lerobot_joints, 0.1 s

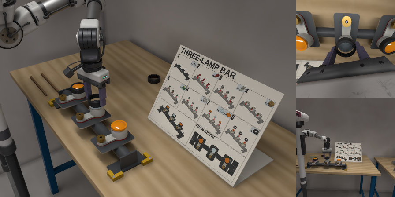R joints -4 106 92 131 79 78 41, 414 -320 120, 0 0 -100, -25 97 0, 58. Torso joints 683. Base. Camera 15 -1166 711, 50 68 -54, 80 -60 -1
{"j1.pos": -4.2, "j2.pos": 106.1, "j3.pos": 92.1, "j4.pos": 130.5, "j5.pos": 79.0, "j6.pos": 77.9, "j7.pos": 40.6, "grip.pos": 53, "t1.pos": 682.9, "forward.pos": 0.0, "left.pos": 0.0, "turn_left.pos": 0.0}

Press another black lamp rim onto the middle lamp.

{"j1.pos": -4.1, "j2.pos": 105.8, "j3.pos": 92.9, "j4.pos": 130.6, "j5.pos": 79.7, "j6.pos": 77.6, "j7.pos": 40.4, "grip.pos": 44, "t1.pos": 682.9, "forward.pos": -0.3, "left.pos": -0.2, "turn_left.pos": 0.0}
